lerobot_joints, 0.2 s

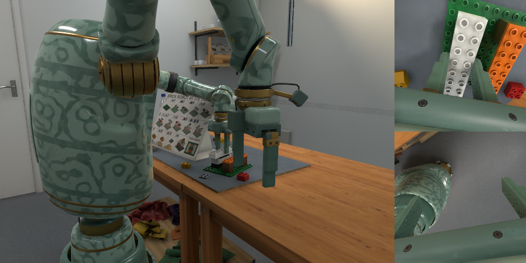R joints 14 137 -24 144 124 -50 46, 292 -373 205, 0 0 -100, 0 -100 0, 110. L joints 89 46 -95 110 -131 96 -112, 467 202 81, 0 -1 -100, 54 -84 1, 30. Torso joints 256. Base. Camera 39 -845 386, 29 94 -20, 95 -30 -1
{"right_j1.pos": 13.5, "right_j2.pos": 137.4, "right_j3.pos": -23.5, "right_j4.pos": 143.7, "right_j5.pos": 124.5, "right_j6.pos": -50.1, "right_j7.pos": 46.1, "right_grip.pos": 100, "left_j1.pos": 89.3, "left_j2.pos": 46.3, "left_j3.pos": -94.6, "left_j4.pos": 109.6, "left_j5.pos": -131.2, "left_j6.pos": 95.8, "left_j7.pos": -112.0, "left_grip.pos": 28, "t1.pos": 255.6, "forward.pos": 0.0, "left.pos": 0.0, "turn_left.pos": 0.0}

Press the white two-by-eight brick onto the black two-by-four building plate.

{"right_j1.pos": 14.1, "right_j2.pos": 137.6, "right_j3.pos": -23.7, "right_j4.pos": 143.9, "right_j5.pos": 124.8, "right_j6.pos": -50.3, "right_j7.pos": 45.9, "right_grip.pos": 100, "left_j1.pos": 89.3, "left_j2.pos": 46.9, "left_j3.pos": -94.4, "left_j4.pos": 110.3, "left_j5.pos": -130.9, "left_j6.pos": 95.6, "left_j7.pos": -111.8, "left_grip.pos": 41, "t1.pos": 254.9, "forward.pos": 0.0, "left.pos": 0.0, "turn_left.pos": 0.0}
